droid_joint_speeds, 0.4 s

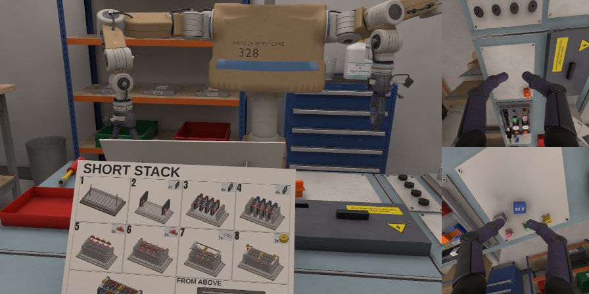R joints 97 65 -124 102 -63 -2 -121, 322 -452 86, -1 0 -100, -42 -91 0, 38, tips 0 -27 146, 0 28 146. L joints 119 49 -119 117 -75 13 -25, 347 330 226, 0 0 -100, 100 0 0, 24, tips 0 20 146, 0 -20 146. Torso joints 627. Base. Camera 1551 25 537, -94 -12 -32, -13 99 1

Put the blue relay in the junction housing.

[-0.20, -0.05, -0.05, -0.24, 0.23, 0.02, -0.31, 0.69, 0.000, 0.000, 0.000, 0.000, 0.000, 0.000, 0.00, 0.00, 0.00, 0.00, 0.00, 0.00, 0.00, 0.81, 0.000, 0.000, 0.000, 0.000, 0.000, 0.000, 0.000, 0.000, 0.000, 0.000]
